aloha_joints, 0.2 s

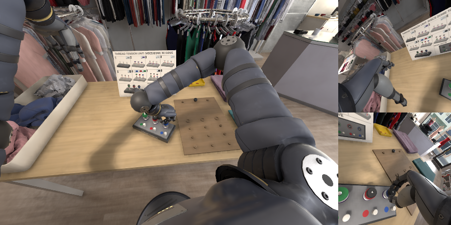R joints 106 29 -118 116 86 -102 166, 445 -191 89, 0 0 -100, 13 -99 0, 17, tips 15 29 125, 24 61 126, 6 62 125, -10 41 64, -21 40 58. L joints 90 6 -41 78 39 -115 43, 609 47 378, 0 0 -100, -100 0 0, 96, tips 15 12 123, 21 -106 124, 4 -106 125, -13 -107 122, -28 -104 102. Torso joints 653. Base. Camera 120 -37 543, 59 -32 -74, -47 -88 0
[1.569, 0.111, -0.718, 1.365, 0.687, -2.008, 0.749, 1.00, 0.015, 0.012, 0.123, 0.021, -0.106, 0.124, 0.004, -0.106, 0.125, -0.013, -0.107, 0.122, -0.028, -0.104, 0.102, 1.853, 0.502, -2.056, 2.020, 1.493, -1.783, 2.897, 0.18, 0.015, 0.029, 0.125, 0.024, 0.061, 0.126, 0.006, 0.062, 0.125, -0.010, 0.041, 0.064, -0.021, 0.040, 0.058, 0.653, 0.000, 0.000, 0.000]

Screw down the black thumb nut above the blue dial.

[1.568, 0.112, -0.718, 1.366, 0.687, -2.008, 0.750, 1.00, 0.015, 0.012, 0.123, 0.021, -0.106, 0.124, 0.004, -0.106, 0.125, -0.013, -0.107, 0.122, -0.028, -0.104, 0.102, 1.853, 0.502, -2.056, 2.021, 1.492, -1.784, 2.896, 0.20, 0.015, 0.028, 0.125, 0.024, 0.064, 0.126, 0.007, 0.065, 0.125, -0.010, 0.041, 0.065, -0.021, 0.040, 0.059, 0.653, 0.000, 0.000, 0.000]
